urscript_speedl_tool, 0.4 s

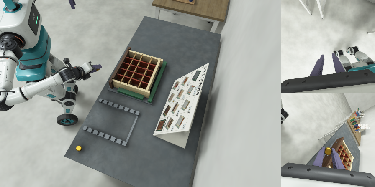R -265 866 689, 35 64 68, 78 -61 17, 29. L -510 825 1261, 0 100 0, 8 0 -100, 34. Base. Camera 1021, 0 86 51, 100 0 0

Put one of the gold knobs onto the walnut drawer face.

speedl(in_tool([0.062, 0.045, 0.167, -0.59, 0.30, -0.06]), a=5) # right
rq_move(254) # right
speedl(in_tool([0.000, 0.000, 0.000, 0.00, 0.00, 0.00]), a=5) # left
rq_move(187) # left
set_base([0.000, 0.000, 0.000])
